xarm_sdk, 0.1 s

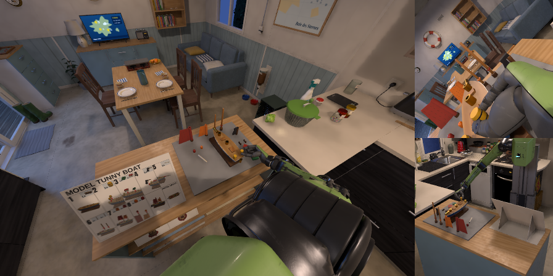R 368 -501 128, 67 71 -20, 72 -69 -6, 8, tips 15 29 124, 16 59 126, 7 45 63, -10 43 56. Base. Head -37 49. Camera 113 -47 794, 53 -39 -75, -60 -80 0
arm.set_servo_cartesian([368.3, -501.2, 128.3, -162.1, -77.8, 28.6])
arm.set_gripper_position(74)
arm.move_thumb(15.0, 28.8, 124.5)
arm.move_index(15.5, 59.1, 126.1)
arm.move_middle(6.5, 45.2, 62.6)
arm.move_ring(-10.1, 42.6, 56.0)
base.move(0.0, 0.0, 0.0)
head.move(-36.8, 48.8)

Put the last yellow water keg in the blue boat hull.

arm.set_servo_cartesian([367.6, -501.0, 124.2, -160.6, -78.0, 26.7])
arm.set_gripper_position(0)
arm.move_thumb(16.0, 39.1, 121.6)
arm.move_index(17.6, 50.1, 122.6)
arm.move_ring(-10.0, 42.6, 56.0)
head.move(-36.7, 48.9)
